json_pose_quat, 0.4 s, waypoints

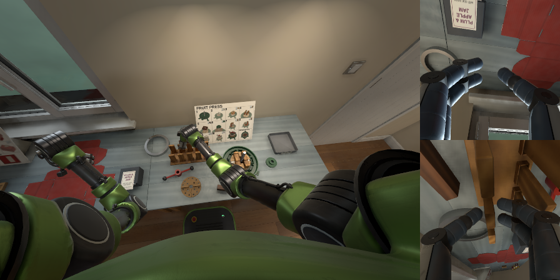R 581 146 113, -9 37 -92, -100 -5 8, 19, tips 0 -19 146, 12 18 146, -12 17 147. L 417 565 315, 18 1 -98, -7 100 0, 20, tips 0 19 146, 12 -18 147, -12 -17 146. Base. Head -6 59. Camera 101 -4 950, 51 -5 -86, -10 -99 0
{"right": {"position": [0.581, 0.146, 0.113], "rotation": [0.103, -0.706, 0.681, 0.165], "gripper": 0.019, "thumb": [0.000, -0.019, 0.146], "index": [0.012, 0.018, 0.146], "middle": [-0.012, 0.017, 0.147]}, "left": {"position": [0.417, 0.565, 0.315], "rotation": [0.089, -0.034, 0.995, 0.003], "gripper": 0.020, "thumb": [0.000, 0.019, 0.146], "index": [0.012, -0.018, 0.147], "middle": [-0.012, -0.017, 0.146]}, "base": [0.000, 0.000, 0.000], "head": [-0.101, 1.029]}

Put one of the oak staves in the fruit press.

{"right": {"position": [0.581, 0.147, 0.112], "gripper": 0.010, "thumb": [0.000, -0.014, 0.146], "index": [0.012, 0.014, 0.146], "middle": [-0.012, 0.012, 0.147]}, "left": {"position": [0.417, 0.564, 0.314], "thumb": [0.000, 0.019, 0.145], "index": [0.012, -0.018, 0.146], "middle": [-0.012, -0.018, 0.146]}}
